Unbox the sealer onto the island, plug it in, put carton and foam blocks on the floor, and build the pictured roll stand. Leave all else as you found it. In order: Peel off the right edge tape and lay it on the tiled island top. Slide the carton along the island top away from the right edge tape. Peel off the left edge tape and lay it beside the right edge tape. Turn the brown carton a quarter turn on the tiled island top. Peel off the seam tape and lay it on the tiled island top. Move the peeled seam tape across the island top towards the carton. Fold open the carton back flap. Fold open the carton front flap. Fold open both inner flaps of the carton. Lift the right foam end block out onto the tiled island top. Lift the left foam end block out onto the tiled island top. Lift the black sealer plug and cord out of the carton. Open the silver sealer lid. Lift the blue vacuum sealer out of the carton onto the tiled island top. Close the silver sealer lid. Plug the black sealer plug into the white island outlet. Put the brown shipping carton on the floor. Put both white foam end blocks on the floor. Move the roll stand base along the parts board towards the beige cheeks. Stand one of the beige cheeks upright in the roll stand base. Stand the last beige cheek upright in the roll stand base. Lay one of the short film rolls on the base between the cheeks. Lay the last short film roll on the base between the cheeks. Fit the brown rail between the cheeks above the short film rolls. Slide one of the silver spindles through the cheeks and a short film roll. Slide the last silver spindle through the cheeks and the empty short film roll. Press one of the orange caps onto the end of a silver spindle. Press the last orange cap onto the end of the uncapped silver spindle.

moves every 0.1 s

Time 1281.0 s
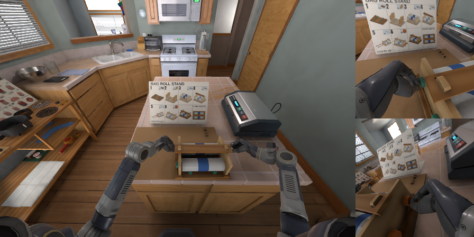C541 R569639346412548502503500600000t513539625i517549625m506543568r490541560l479540555e585630248 L494639346560580503504500400000t513462624i520454622m505451625r488449622l472447610e432634256 E500541

Rt502504499i500502501m500500503r500500502l500500502 L521501492i502494503
Rt502512497i501492497m500500501r500500501l500500501
Rt502504499i500501500m500500502r500499502l500499501 Lt502495498i502492503
Rt503514496i502490496m500500502l500499501 Lt502495498
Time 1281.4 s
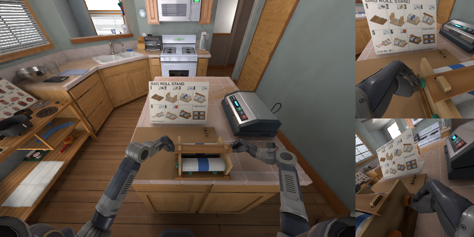C541 R569639346412548503503500600000t513539625i517548624m506543570r490541562l479540556e585630248 L495639346560580503504500400000t512463624i520456621m505451625r488449622l472447610e432634256 E500541

Rt502505499i500503501 Li502491504
Rt503517495i502490496
R479501496t502506498i500504501m500500499 L518500491
R484501497t503520493i502487494m500500501 L513500491t502495499i502490505
